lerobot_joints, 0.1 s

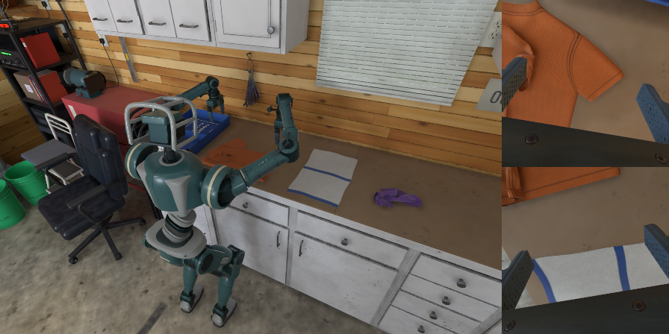R joints 110 39 -90 69 101 -107 -58, 541 -276 205, 0 1 -100, 100 -1 0, 110. L joints 110 16 -95 44 104 -104 -62, 601 171 204, 0 -2 -100, 100 -1 0, 110. Torso joints 358. Base. Camera -590 -728 984, 67 39 -63, 47 -88 -5
{"right_j1.pos": 110.2, "right_j2.pos": 39.3, "right_j3.pos": -90.2, "right_j4.pos": 69.0, "right_j5.pos": 101.1, "right_j6.pos": -106.9, "right_j7.pos": -57.7, "right_grip.pos": 100, "left_j1.pos": 109.7, "left_j2.pos": 16.1, "left_j3.pos": -94.7, "left_j4.pos": 43.7, "left_j5.pos": 103.8, "left_j6.pos": -103.6, "left_j7.pos": -61.7, "left_grip.pos": 100, "t1.pos": 358.2, "forward.pos": 0.0, "left.pos": 0.0, "turn_left.pos": 0.0}

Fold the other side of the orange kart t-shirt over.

{"right_j1.pos": 110.2, "right_j2.pos": 39.3, "right_j3.pos": -90.2, "right_j4.pos": 69.0, "right_j5.pos": 101.1, "right_j6.pos": -106.9, "right_j7.pos": -57.8, "right_grip.pos": 100, "left_j1.pos": 109.7, "left_j2.pos": 16.1, "left_j3.pos": -94.7, "left_j4.pos": 43.6, "left_j5.pos": 103.8, "left_j6.pos": -103.6, "left_j7.pos": -61.7, "left_grip.pos": 100, "t1.pos": 358.2, "forward.pos": 7.6, "left.pos": 0.8, "turn_left.pos": 0.0}
